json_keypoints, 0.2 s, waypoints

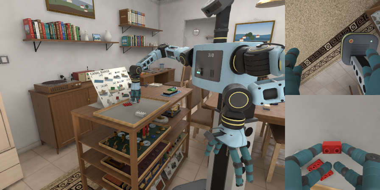R 374 -419 61, 1 0 -100, 48 87 1, 27, tips 18 -22 131, 19 21 131, -19 9 128, -19 -9 127. L 282 343 69, 0 0 -100, 0 -100 0, 112, tips 19 66 131, 19 -66 131, -19 -66 131, -19 66 131. Base. Camera 655 675 421, -28 -92 -27, -96 29 -2
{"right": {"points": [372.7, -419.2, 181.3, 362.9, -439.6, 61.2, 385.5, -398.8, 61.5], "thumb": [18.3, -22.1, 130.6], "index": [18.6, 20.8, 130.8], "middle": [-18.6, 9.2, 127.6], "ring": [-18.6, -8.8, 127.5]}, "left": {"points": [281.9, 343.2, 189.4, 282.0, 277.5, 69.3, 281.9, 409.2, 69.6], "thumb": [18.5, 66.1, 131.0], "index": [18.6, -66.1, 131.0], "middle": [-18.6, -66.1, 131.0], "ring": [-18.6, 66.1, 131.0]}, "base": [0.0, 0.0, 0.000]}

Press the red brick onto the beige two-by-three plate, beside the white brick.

{"right": {"points": [343.5, -437.2, 186.6, 335.9, -451.2, 66.6, 351.1, -423.0, 66.6], "thumb": [18.3, -15.9, 129.6], "index": [18.6, 9.8, 127.7], "middle": [-18.6, 10.2, 128.6], "ring": [-18.6, -9.2, 128.6]}, "left": {"points": [282.9, 343.4, 188.9, 282.8, 277.6, 68.9, 282.7, 409.3, 68.9]}, "base": [0.0, 0.0, -0.001]}
